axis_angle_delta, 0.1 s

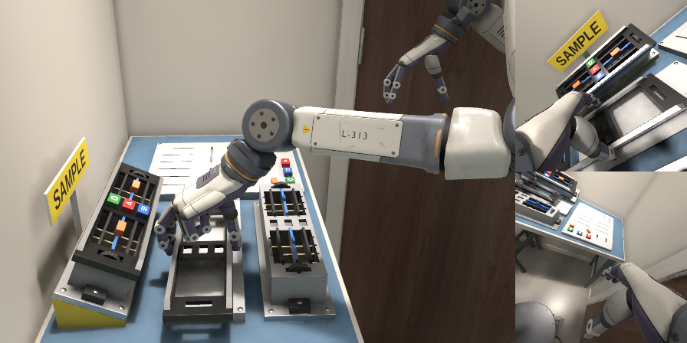R 333 44 138, -21 2 -98, 71 69 -13, 96, tips 15 -12 123, 21 106 124, 4 106 125, -13 107 122, -28 104 102. L 217 653 41, 0 0 -100, -52 -85 0, 82, tips 15 2 125, 23 -96 126, 6 -96 125, -10 -41 57, -21 -41 52. Base. Camera -352 943 470, 74 -51 -44, -56 -83 1

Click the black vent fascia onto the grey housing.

right position: 0.0 -0.1 0.0
left position: -0.2 -1.0 2.3; gripper: 6.7; thumb: 0.1 -2.9 0.0; index: -0.1 1.5 0.1; middle: 0.0 1.5 -0.1; ring: -0.1 0.0 0.0; little: 0.0 0.0 0.0
base: 0.0 0.0 0.0
